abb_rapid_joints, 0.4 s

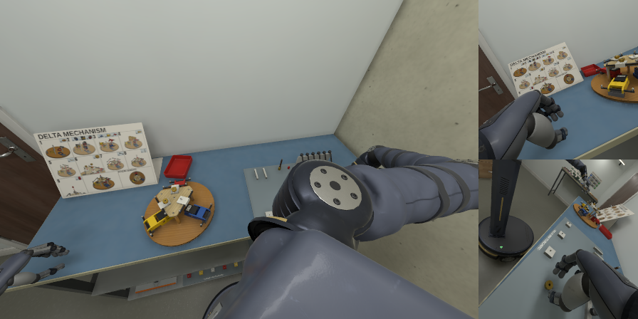R joints 97 137 -128 67 131 -79 -131, -31 -630 49, 0 0 -100, 67 74 0, 30, tips 15 24 124, 23 69 125, 6 69 125, -10 40 66, -21 39 59. L joints 36 31 -32 74 91 -56 -38, 613 143 101, -1 -47 -88, -68 65 -34, 20, tips 15 -30 124, 21 -64 126, 4 -64 125, -12 -65 122, -27 -67 110. Torso joints 798. Base. Head -55 46. Camera 96 -68 661, 40 -57 -72, -82 -57 0
T_ROB_R: MoveAbsJ [96.9,137.1,-127.9,67.2,131.4,-79.2,-131.1], vmax, fine, tool0;
T_ROB_R: g_MoveTo 29.7;
T_ROB_R: Set_thumb [14.9,24.4,124.0];
T_ROB_R: Set_index [23.5,68.7,124.9];
T_ROB_R: Set_middle [6.1,69.4,125.4];
T_ROB_R: Set_ring [-9.9,40.2,65.9];
T_ROB_R: Set_little [-21.4,38.9,59.4];
T_ROB_L: MoveAbsJ [35.9,31.2,-31.5,73.5,90.6,-55.5,-38.4], vmax, fine, tool0;
T_ROB_L: g_MoveTo 19.8;
T_ROB_L: Set_thumb [15.1,-29.6,124.4];
T_ROB_L: Set_index [21.0,-64.4,125.6];
T_ROB_L: Set_middle [4.1,-64.4,125.0];
T_ROB_L: Set_ring [-12.5,-64.7,121.7];
T_ROB_L: Set_little [-27.5,-66.8,109.6];
Set_torso [798.2];
Set_base [0.0,0.0,0.0];
Set_head [-55.5,45.7];

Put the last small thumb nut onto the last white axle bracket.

T_ROB_R: MoveAbsJ [98.7,137.0,-127.9,65.7,129.7,-80.8,-131.6], vmax, fine, tool0;
T_ROB_R: g_MoveTo 29.9;
T_ROB_R: Set_thumb [15.0,24.2,124.0];
T_ROB_R: Set_index [23.5,68.8,124.9];
T_ROB_R: Set_middle [6.1,69.8,124.7];
T_ROB_R: Set_ring [-10.0,40.2,65.7];
T_ROB_R: Set_little [-21.2,38.9,59.2];
T_ROB_L: MoveAbsJ [36.0,31.2,-31.6,73.7,90.5,-55.6,-38.2], vmax, fine, tool0;
T_ROB_L: g_MoveTo 19.4;
T_ROB_L: Set_thumb [15.1,-29.7,124.4];
T_ROB_L: Set_index [20.9,-64.1,125.6];
T_ROB_L: Set_middle [4.1,-64.0,125.2];
T_ROB_L: Set_ring [-12.5,-65.3,121.7];
T_ROB_L: Set_little [-27.4,-67.5,109.5];
Set_torso [797.1];
